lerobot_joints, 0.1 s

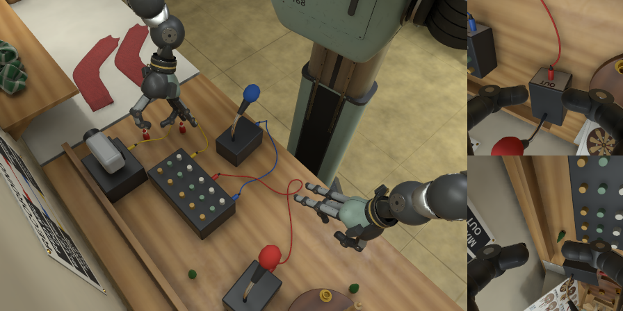R joints 65 74 -83 142 -56 -42 -24, 439 -235 272, 53 15 -83, -83 28 -48, 27, tips 0 -23 129, 23 100 131, 0 21 131, -23 103 129. L joints 87 79 -116 131 -45 -8 38, 367 240 213, 13 -40 -91, 12 91 -39, 27, tips 0 23 129, 23 -103 129, 0 -21 131, -23 -102 129. Torso joints 884. Base. Camera 737 265 1004, -41 -34 -85, -63 78 -1
{"right_j1.pos": 64.6, "right_j2.pos": 73.8, "right_j3.pos": -82.9, "right_j4.pos": 141.6, "right_j5.pos": -56.3, "right_j6.pos": -41.7, "right_j7.pos": -24.3, "right_grip.pos": 21, "right_thumb_x.pos": 0.0, "right_thumb_y.pos": -22.9, "right_thumb_z.pos": 128.8, "right_index_x.pos": 23.0, "right_index_y.pos": 100.2, "right_index_z.pos": 131.4, "right_middle_x.pos": 0.0, "right_middle_y.pos": 21.3, "right_middle_z.pos": 130.6, "right_ring_x.pos": -23.0, "right_ring_y.pos": 102.5, "right_ring_z.pos": 129.2, "left_j1.pos": 87.5, "left_j2.pos": 79.0, "left_j3.pos": -115.9, "left_j4.pos": 131.4, "left_j5.pos": -45.0, "left_j6.pos": -7.7, "left_j7.pos": 38.0, "left_grip.pos": 21, "left_thumb_x.pos": 0.0, "left_thumb_y.pos": 22.9, "left_thumb_z.pos": 129.2, "left_index_x.pos": 23.0, "left_index_y.pos": -102.6, "left_index_z.pos": 129.2, "left_middle_x.pos": 0.0, "left_middle_y.pos": -21.5, "left_middle_z.pos": 130.8, "left_ring_x.pos": -23.0, "left_ring_y.pos": -102.3, "left_ring_z.pos": 129.3, "t1.pos": 883.6, "forward.pos": 0.0, "left.pos": 0.0, "turn_left.pos": 0.0}

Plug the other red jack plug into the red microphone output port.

{"done": true}
